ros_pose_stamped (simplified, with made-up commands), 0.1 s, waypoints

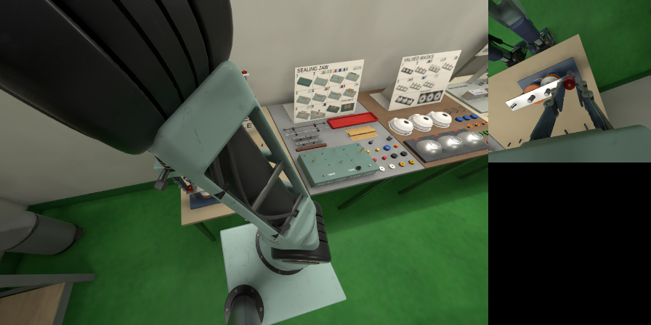R 306 263 132, -1 -1 -100, 14 99 -1, 26. Base. Camera -11 118 705, 54 -13 -83, -23 -97 0
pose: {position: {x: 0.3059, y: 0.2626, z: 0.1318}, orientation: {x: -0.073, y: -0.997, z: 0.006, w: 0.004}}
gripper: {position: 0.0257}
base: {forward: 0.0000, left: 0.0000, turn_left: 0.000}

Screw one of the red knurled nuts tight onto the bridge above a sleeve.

pose: {position: {x: 0.3044, y: 0.2650, z: 0.1318}, orientation: {x: -0.303, y: -0.953, z: 0.005, w: 0.005}}
gripper: {position: 0.0159}
base: {forward: 0.0001, left: 0.0003, turn_left: 0.000}
